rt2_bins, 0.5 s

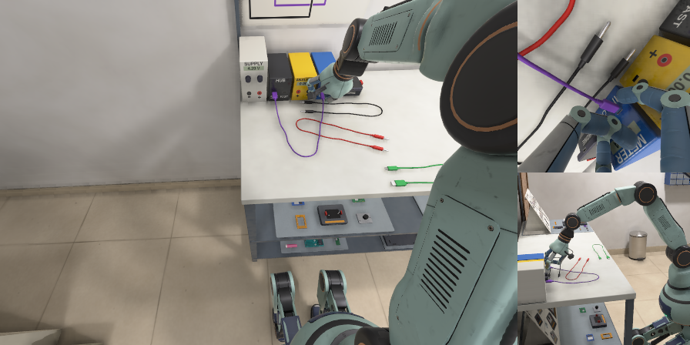R 629 -42 25, 47 1 -88, 88 2 47, 38, tips 0 28 101, 23 13 136, -23 13 136. Base. Camera 74 205 451, 55 -4 -84, -7 -100 0

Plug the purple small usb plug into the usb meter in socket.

0 128 128 128 128 128 128 212 128 128 128 125 126 132 131 126 131 128 128 128
